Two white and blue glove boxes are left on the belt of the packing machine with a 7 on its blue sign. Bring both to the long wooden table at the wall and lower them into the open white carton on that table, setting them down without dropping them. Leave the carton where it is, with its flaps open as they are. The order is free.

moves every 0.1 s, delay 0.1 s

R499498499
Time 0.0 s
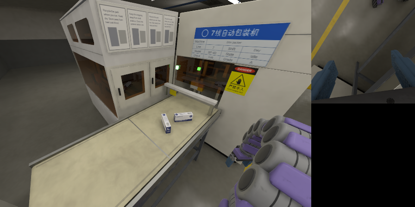C533 R622664331501600500400501497094e594559298 E499533

B501498502
B504492507
B509483514
B514474521
B518466528
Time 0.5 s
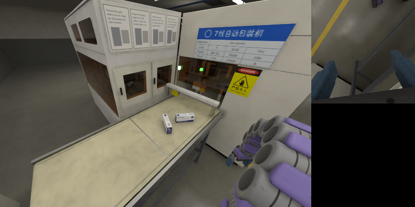C533 R623663332501600500400501497094e598559299 E499533

B522460534
B526454539
B529449543
B531446547
B533443550
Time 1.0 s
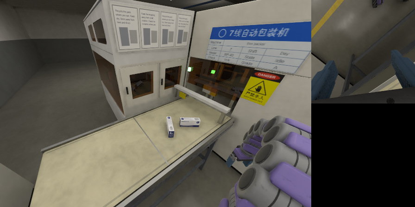C533 R623664332501600500400501497094e596559299 E499533

B534441551
B534440551
B534440551
B533442550
B531446547
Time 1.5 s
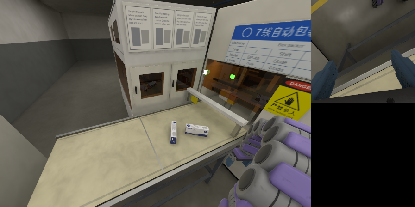C533 R621664331500600500400500497094e593559298 E499533

B529449544
B526454539
B523460534
B518467528
B514475521
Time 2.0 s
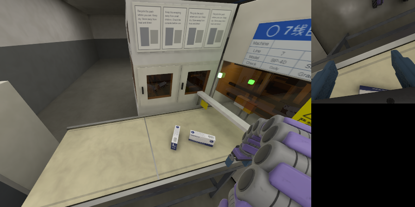C533 R620664331500600500400500497094e591559298 E499533

B509483514
B504492507
hold
hold
hold
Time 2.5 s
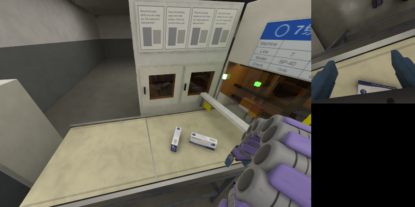C533 R620664331501600500400501497094e591558298 E499533

hold
hold
hold
hold
hold
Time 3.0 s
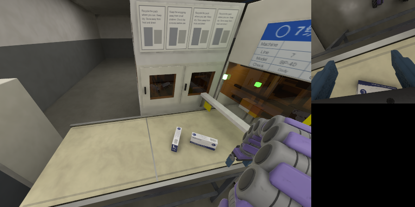C533 R622664331500600500400500497094e594559298 E499533

hold
R485502515500502500500
R472507531500505500500
R466509538500505500500
R466508537500505500500
